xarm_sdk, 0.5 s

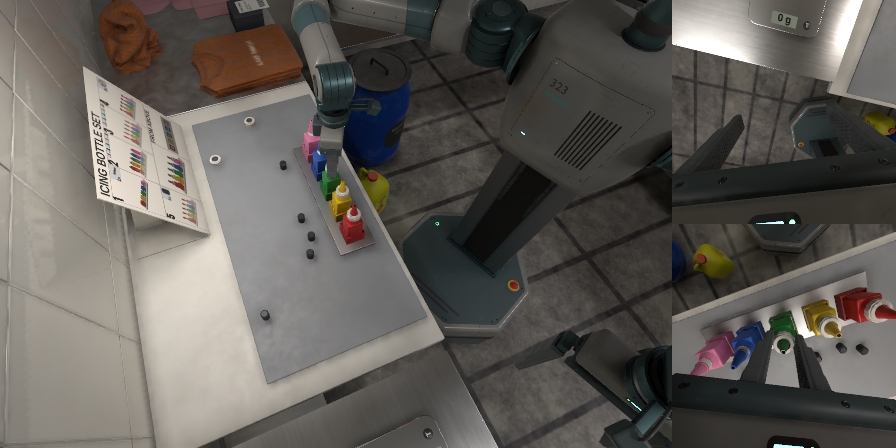R 421 -366 135, 0 0 -100, 75 66 0, 32. L 550 262 297, 0 0 -100, 0 -100 0, 128. Base. Camera 826 55 876, -35 -35 -87, -73 69 2
right.set_servo_cartesian([420.8, -365.7, 134.7, -180.0, 0.1, 131.3])
right.set_gripper_position(213)
left.set_servo_cartesian([550.3, 262.0, 296.9, -180.0, 0.1, 0.0])
left.set_gripper_position(850)
base.move(0.0, 0.0, 0.0)

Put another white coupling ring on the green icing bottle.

right.set_servo_cartesian([424.1, -366.1, 132.6, -180.2, 0.0, 56.8])
right.set_gripper_position(179)
left.set_servo_cartesian([550.5, 261.8, 296.8, -180.0, 0.1, 0.0])
base.move(0.1, -0.1, 0.0)
